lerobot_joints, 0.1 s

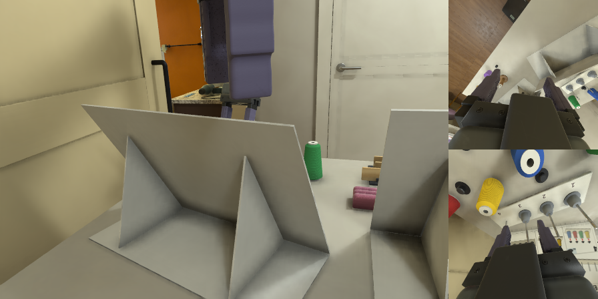R joints -20 99 -59 100 6 12 -127, 198 -548 135, 27 26 -93, -70 72 0, 58. L joints 116 -4 -122 117 -49 9 -153, 319 -26 330, 0 0 -100, 0 -100 0, 94. Torso joints 739. Base. Camera 382 242 355, -18 -93 -31, -98 21 -6
{"right_j1.pos": -19.8, "right_j2.pos": 99.2, "right_j3.pos": -59.0, "right_j4.pos": 100.1, "right_j5.pos": 6.4, "right_j6.pos": 12.1, "right_j7.pos": -127.4, "right_grip.pos": 62, "left_j1.pos": 116.0, "left_j2.pos": -3.6, "left_j3.pos": -122.2, "left_j4.pos": 117.1, "left_j5.pos": -49.0, "left_j6.pos": 9.2, "left_j7.pos": -153.4, "left_grip.pos": 100, "t1.pos": 739.1, "forward.pos": 0.0, "left.pos": 0.0, "turn_left.pos": 0.0}

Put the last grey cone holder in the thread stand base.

{"right_j1.pos": -21.8, "right_j2.pos": 99.5, "right_j3.pos": -65.1, "right_j4.pos": 95.1, "right_j5.pos": 15.1, "right_j6.pos": 16.9, "right_j7.pos": -124.8, "right_grip.pos": 62, "left_j1.pos": 116.0, "left_j2.pos": -3.7, "left_j3.pos": -122.2, "left_j4.pos": 117.1, "left_j5.pos": -49.1, "left_j6.pos": 9.2, "left_j7.pos": -153.4, "left_grip.pos": 100, "t1.pos": 739.1, "forward.pos": -0.1, "left.pos": 0.1, "turn_left.pos": 0.0}
